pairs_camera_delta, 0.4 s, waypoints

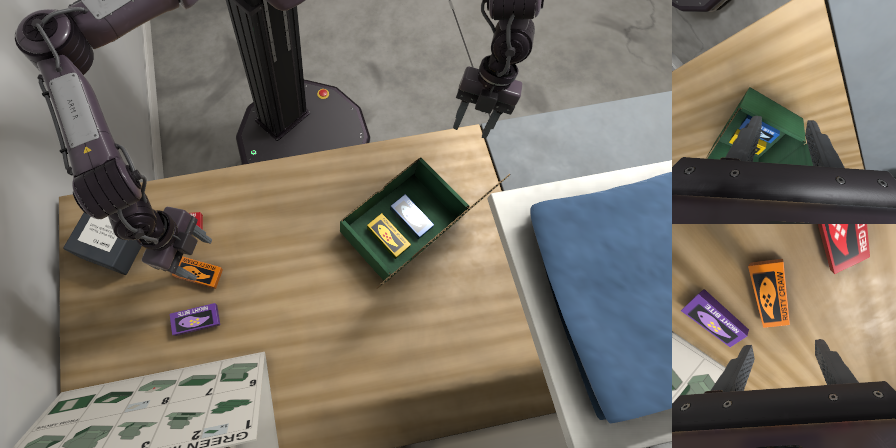R -280 67 971, 26 39 88, 30 -90 31, 70. L 284 -203 1007, -11 57 81, 94 32 -9, 51. Base. Camera 1054, 1 -33 -94

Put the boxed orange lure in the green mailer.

R: position x=-24 y=+12 z=+19 rotation rx=+0.0 ry=-1.2 rz=-1.9 | L: position x=+0 y=+0 z=+0 | base forward=+0 left=+0 turn_left=+0.0
